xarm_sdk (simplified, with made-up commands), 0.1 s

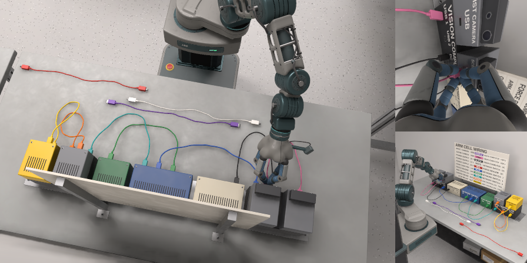R 652 344 123, 69 -1 -73, 48 -75 46, 9, tips 0 -20 155, 9 0 151, 0 8 151, -19 0 156. Base. Camera 927 152 1248, -33 -5 -94, -17 98 1
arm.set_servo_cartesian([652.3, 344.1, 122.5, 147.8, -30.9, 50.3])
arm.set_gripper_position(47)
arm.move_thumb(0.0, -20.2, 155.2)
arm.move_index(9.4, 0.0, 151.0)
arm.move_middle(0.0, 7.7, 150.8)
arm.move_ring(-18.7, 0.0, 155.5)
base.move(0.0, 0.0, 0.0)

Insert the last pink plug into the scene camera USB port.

arm.set_servo_cartesian([664.4, 344.2, 122.5, 147.5, -31.4, 50.5])
arm.set_gripper_position(0)
arm.move_thumb(1.0, 1.7, 142.4)
arm.move_index(-13.4, 0.0, 134.7)
arm.move_middle(0.0, -14.3, 133.8)
arm.move_ring(16.3, -3.0, 131.5)
